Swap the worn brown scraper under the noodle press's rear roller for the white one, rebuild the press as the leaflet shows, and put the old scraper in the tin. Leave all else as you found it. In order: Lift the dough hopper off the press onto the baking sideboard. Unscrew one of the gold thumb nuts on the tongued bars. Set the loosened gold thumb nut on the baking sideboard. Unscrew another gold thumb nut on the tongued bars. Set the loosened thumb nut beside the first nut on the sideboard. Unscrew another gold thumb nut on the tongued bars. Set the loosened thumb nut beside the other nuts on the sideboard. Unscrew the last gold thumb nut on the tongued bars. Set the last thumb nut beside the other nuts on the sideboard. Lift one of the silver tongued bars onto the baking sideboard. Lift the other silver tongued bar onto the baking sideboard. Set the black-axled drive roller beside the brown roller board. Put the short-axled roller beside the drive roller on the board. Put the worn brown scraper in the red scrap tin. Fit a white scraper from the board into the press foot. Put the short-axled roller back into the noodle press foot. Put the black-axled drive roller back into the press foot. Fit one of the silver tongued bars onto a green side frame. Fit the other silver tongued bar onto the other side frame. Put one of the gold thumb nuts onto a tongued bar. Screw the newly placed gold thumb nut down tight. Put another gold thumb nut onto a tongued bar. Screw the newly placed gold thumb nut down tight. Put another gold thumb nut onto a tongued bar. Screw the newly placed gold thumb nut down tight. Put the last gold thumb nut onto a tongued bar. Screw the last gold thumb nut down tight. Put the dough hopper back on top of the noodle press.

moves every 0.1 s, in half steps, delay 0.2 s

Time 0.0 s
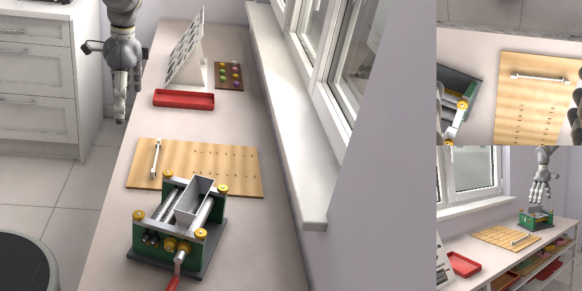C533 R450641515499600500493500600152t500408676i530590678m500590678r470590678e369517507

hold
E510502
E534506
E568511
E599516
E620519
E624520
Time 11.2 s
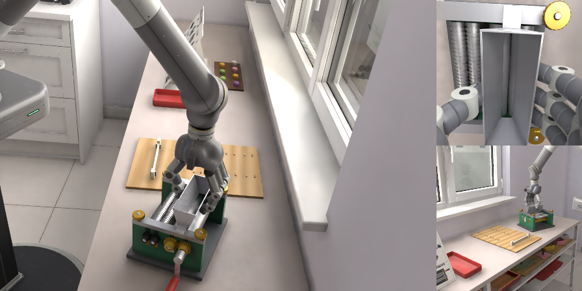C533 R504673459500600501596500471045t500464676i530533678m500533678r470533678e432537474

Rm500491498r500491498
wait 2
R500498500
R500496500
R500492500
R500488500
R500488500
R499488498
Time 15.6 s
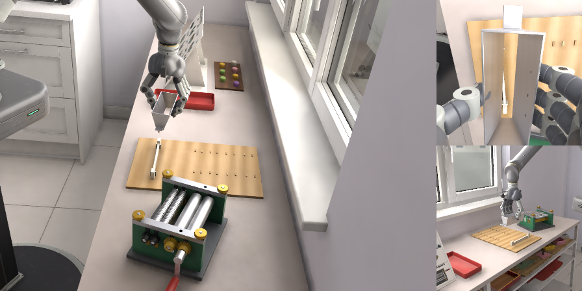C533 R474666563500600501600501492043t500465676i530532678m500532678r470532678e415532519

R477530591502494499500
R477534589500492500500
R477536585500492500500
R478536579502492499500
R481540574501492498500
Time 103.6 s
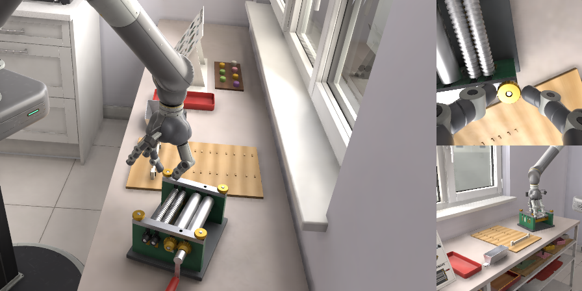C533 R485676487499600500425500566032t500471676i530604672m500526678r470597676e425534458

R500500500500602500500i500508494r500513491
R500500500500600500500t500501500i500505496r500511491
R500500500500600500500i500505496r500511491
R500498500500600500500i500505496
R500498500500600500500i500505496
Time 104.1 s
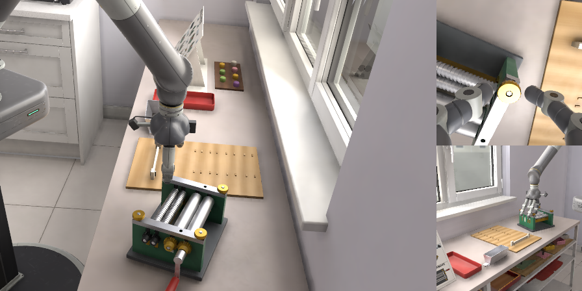C533 R484676487500600500513500599038t500468676i530618663m500529678r470620661e424531467

R498500501501600502500i500505495
R499500498501600502500i500504496r500501499
R499500498498600501500
R500500500498600501500
R501500502500600500500
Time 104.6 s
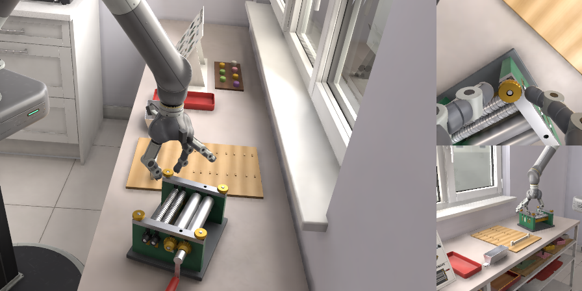C533 R484676488499600501594500535037t500469676i530624657m500529678r470624657e424529476

R500500500500600500500
R498500499500600500500
R498500501500600500500
R500500500500600500500
R500500500500600500500
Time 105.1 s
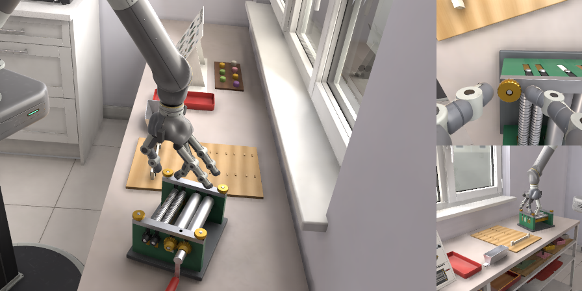C533 R485676488500600501581501442037t500469676i530625657m500529678r470625657e424529486

R500498500500600500500
R500498500498600501500
R500500500498600501500
R501502502500600500500
R498500501500600500500
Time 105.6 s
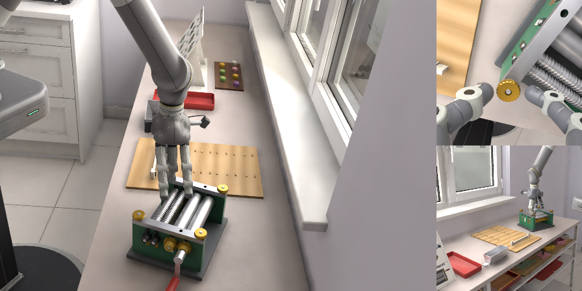C533 R485676488500600500506500400037t500469676i530625657m500529678r470625657e423530496

R498500499498600501500
R500500500498600501500
R502500501500600500500
R500500500500600500500
R498500501500600500500
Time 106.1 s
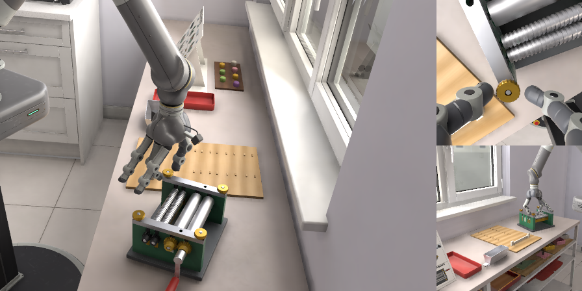C533 R486676488500600500420500439037t500469676i530625657m500529678r470625657e423532507

R500500500498598501500
R500500500498592501500
R502500499500556500500
R500500500500518500500
hold
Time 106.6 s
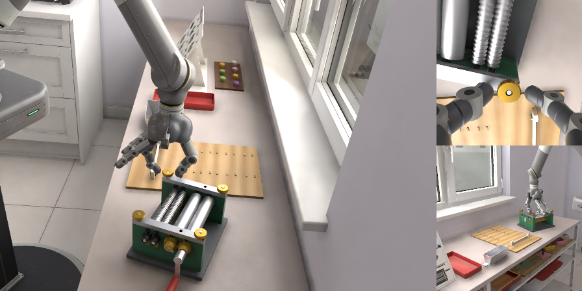C533 R485676487500600500402500518037t500469676i530625657m500529678r470625657e422537518

hold
Rt500504500m500495500
R499500498t500505500
Rt500505500m500495500
Rt500505500m500494500
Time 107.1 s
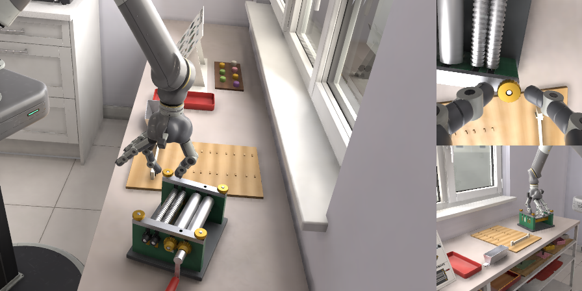C533 R485676487500600500402500519032t500471676i530625657m500526678r470625657e422537518

Rt500505500m500495500
Rt500505500m500494500
Rt500503499i500499501m500494498r500499501
Rt500507497i500494505m500487495r500493506
Rt500511495i500493506m500482492
Rt500511496i500492506r500492506
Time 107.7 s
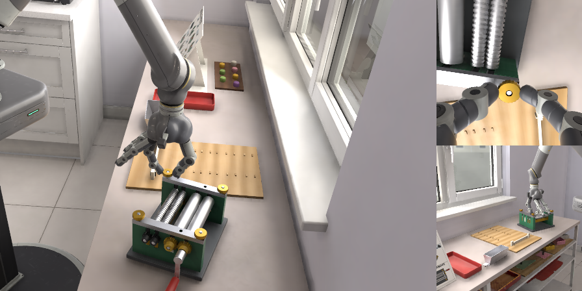C533 R485676487500600500402500519023t500475676i530623658m500522679r470623658e422537518

Rt500512496i500492506m500482493r500492506
Ri500492506r500492506
Ri500492505r500492505
R500500500500496500500i500492505r500492505
R500498500500472500500i500492505r500492505
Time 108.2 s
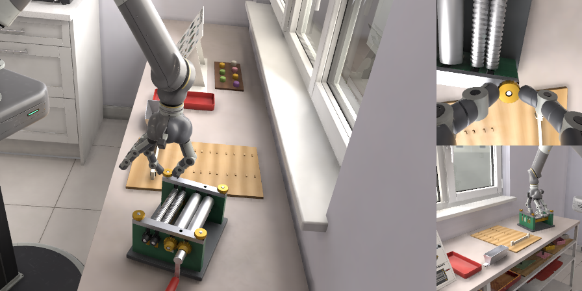C533 R485676487500600500402500519022t500476675i530611667m500521678r470611668e422537518

R500498500500448500500i500492505r500492505
R500498500500436500500i500492505r500492505
R500498500500434500500i500492504r500494503
R500496500500436500500
R498496501500436500500
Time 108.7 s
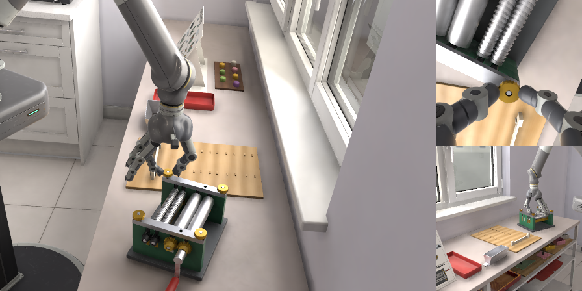C533 R486676487500600499404500472022t500476675i530599674m500521678r470599675e422534512

R498496501502434499500i500497501r500498501
R500498500502436499500
R500498500500436500500
R498496501500436500500
R498498501500436500500
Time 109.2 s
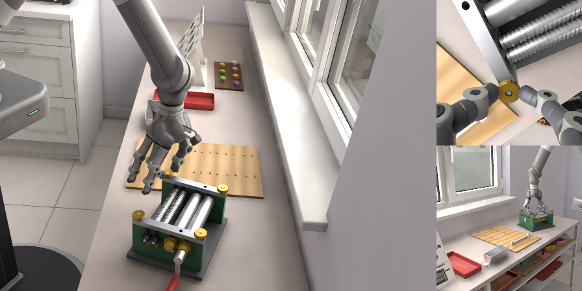C533 R486676488501600500444500417022t500476675i530594676m500521678r470596676e422531504

R498498501500436500500
R498496501500436500500
R498498501500436500500
R498498499500434500500
R498498499500436500500
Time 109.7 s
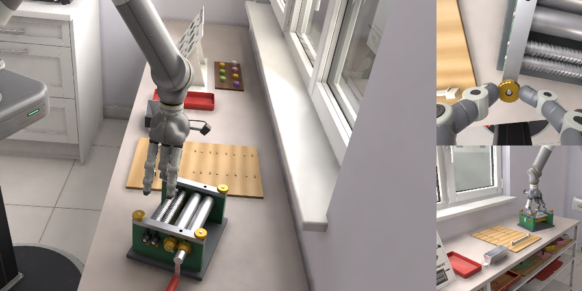C533 R486676488501600500504500400022t500476675i530594676m500521678r470596676e423530498

R498498499501436502500
R498498499501436502500
R498498499502436499500
R498498499502436499500
R498498499500436500500
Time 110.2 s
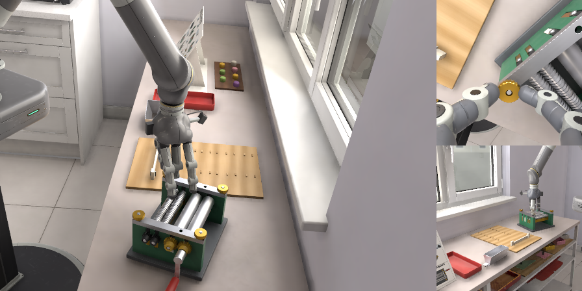C533 R485676488501600501557500418022t500476675i530594676m500521678r470596676e423529491

R498498499500436500500
R498498499500436500500
R499498498500436500500
R499498498500436500500
R499498498500436500500
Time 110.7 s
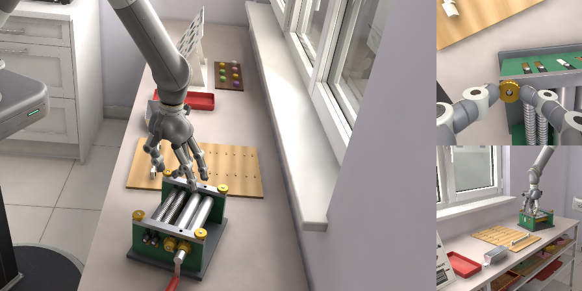C533 R485675488500600501595500468022t500476675i530594676m500521678r470596676e423529484

R499498498500436500500
R499498498500436500500
R499498498500436500500
R499498498500436500500
R499498498500434500500
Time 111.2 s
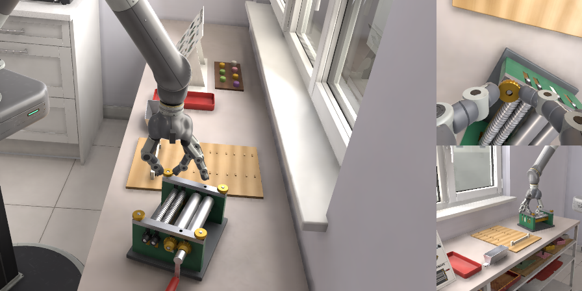C533 R484675488499600501595500530022t500476675i530594676m500521678r470596676e424529478

R499498498500434500500
R499498498500436500500
R499498498500436500500
R499498498500436500500
R499498498500436500500
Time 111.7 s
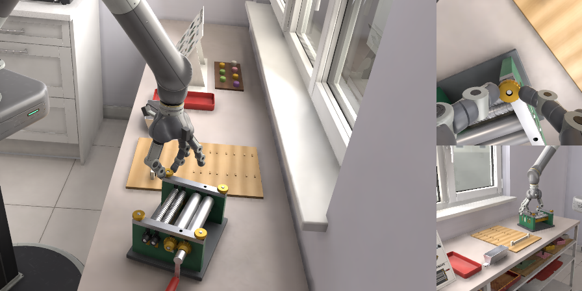C533 R484675488499600500559500581022t500476675i530594676m500522678r470596676e424530472

R499498498500436500500
R500498500500436500500
R500498500500436500500
R500498500500436500500
R499498498502434499500
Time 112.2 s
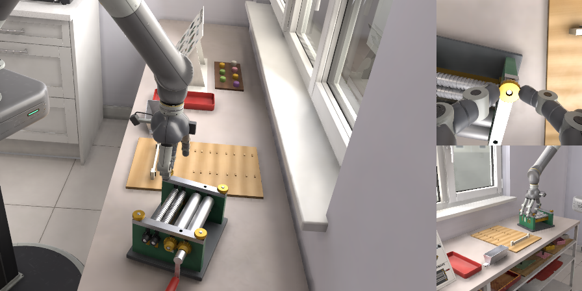C533 R485675487499600500500500600022t500477675i530594676m500522678r470596676e424531466

R499498498502434499500
R500498500500436500500
R500498500500436500500
R500498500500436500500
R500498500500436500500
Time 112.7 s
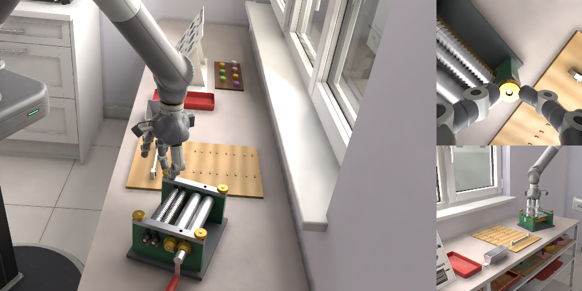C533 R485675487499600500435500576022t500477675i530594676m500522678r470596676e424533460

R500498500500436500500
R500498500500434500500
R500498500500436500500
R500498500500448500500
R498500501502474499500
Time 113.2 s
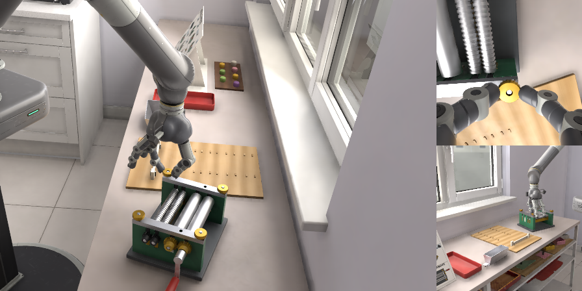C533 R485675487500600499405500530022t500477675i530594676m500522678r470596676e425535454

hold
hold
R500500500t500509497m500485494r500499500
R500500500498500501500t500503499m500494498
Rt500499500m500501500r500501500
R500500500500508500500t500498500m500502500r500501500
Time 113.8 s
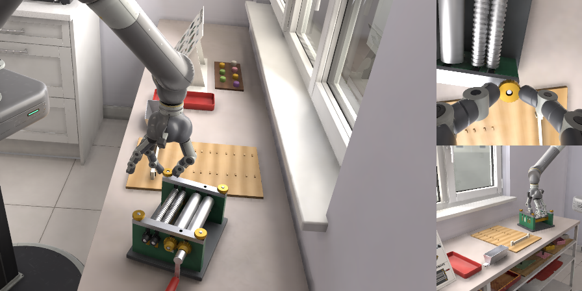C533 R485675487500600500402500519022t500477675i530594676m500522678r470595676e425535453

R499500498500544500500t500497500m500503500
R499500498500582500500t500496500m500503500
R501500502500598500500t500494500i500514493m500506500r500513493
R500500500500602500500t500494500i500520489m500504500r500517490
R500500500500602500500t500497500i500520488r500516490
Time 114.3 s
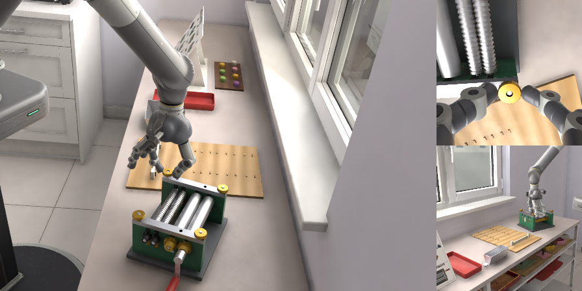C533 R485675487500600499418500558030t500473676i530595676m500526678r470596676e425534458

R500498500500600500500i500517488r500513491
R498498501500600500500i500512491r500513490
R498500501500600500500r500510492
R500500500500600500500i500504497
R500500500500600500500r500503497
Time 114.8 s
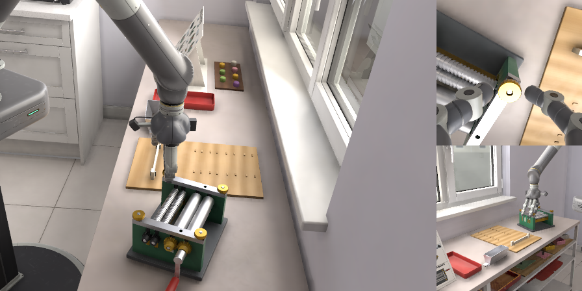C533 R484675487499600500513500599038t500469676i530623659m500529678r470622660e424531467

R500500500500600500500i500501499
R500498500500600500500
R500498500500600500500r500503497
R500500500500600500500i500502498
R500500500500600500500
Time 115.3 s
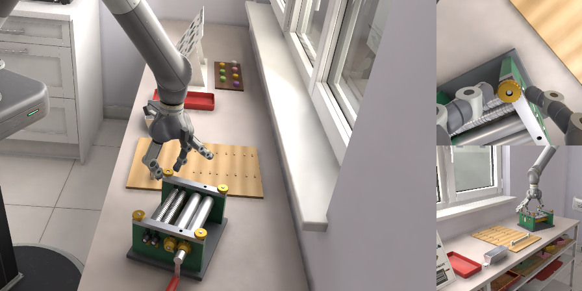C533 R484675488500600501585500553038t500469676i530623658m500529678r470622660e424529476

R499500498500600500500
R498500499500600500500
R498500501500600500500
R500500500498600501500
R500500500498600501500
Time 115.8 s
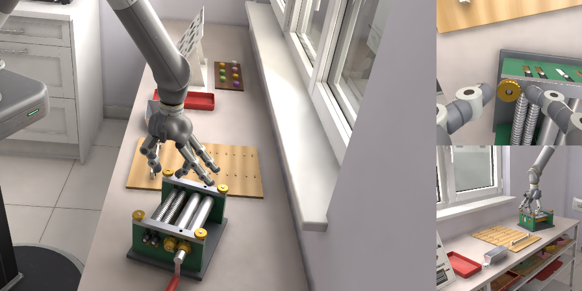C533 R485675488500600501591500459038t500469676i530623659m500529678r470622659e423529485

R500500500500600500500
R500500500500600500500
R500500500499600498500
R498500501499600498500
R498500501500600500500
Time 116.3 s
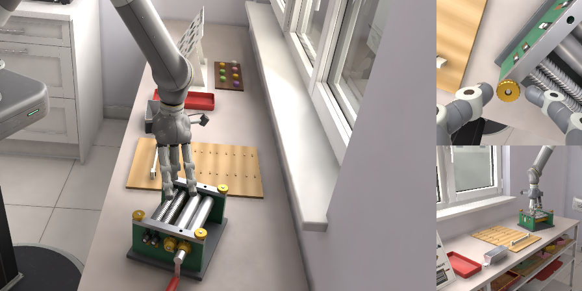C533 R486675488500600500516500401038t500469676i530623659m500529679r470622659e423529495

R500500500500600500500
R502500499498600501500
R500500500498600501500
R500500500500600500500
R500500500500600500500
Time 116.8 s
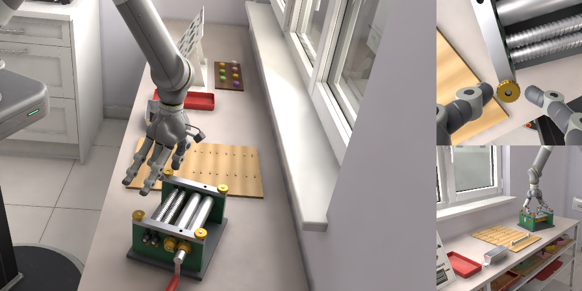C533 R486675487500600499421500439038t500469676i530623659m500529679r470622659e422532507

R500500500500600500500
R500500500498592501500
R500500500498556501500
R500500500500518500500
hold
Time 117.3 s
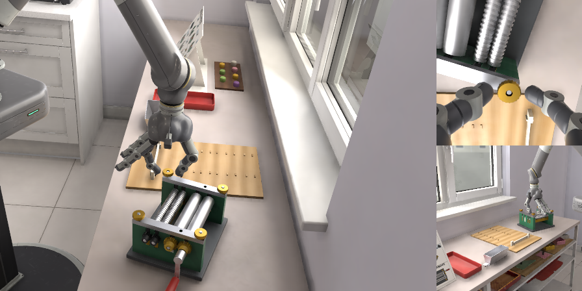C533 R485675487500600499401500516038t500469676i530623659m500529679r470622659e422536518

hold
Rt500504500i500502498m500495499r500503497
Rt500505500m500494499
Rm500494500
Rt500504500m500495500r500503497
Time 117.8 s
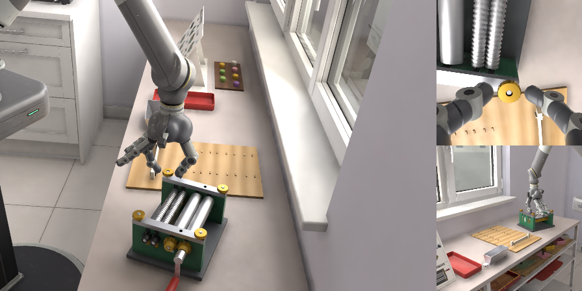C533 R485675487500600499402500519034t500470676i530623659m500527678r470622659e422536517

Rt500504500m500496500
Rt500504500m500499500
Rt500499500
Rt500503499i500501499m500492498r500502498
Rt500508497i500498502m500485495r500499501
Rt500511496i500494505m500481493r500495504
Ri500492507r500493506
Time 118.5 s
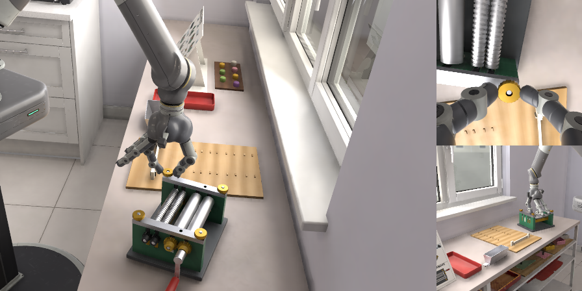C533 R485675487500600499402500519023t500475676i530621660m500522678r470620661e422536517

Rt500511497i500491506r500492506
Ri500493505r500493505
Ri500493505r500495503
Ri500492505r500499501
R500500500500496500500i500495503r500501499
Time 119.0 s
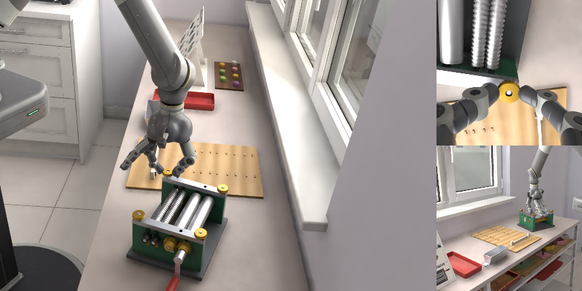C533 R485675487500600499402500518022t500476675i530610669m500521678r470607671e422536517

R500498500500472500500i500499500
R500498500500448500500i500498501
R500498500500436500500
R500498500500434500500i500495502
R500498500500436500500
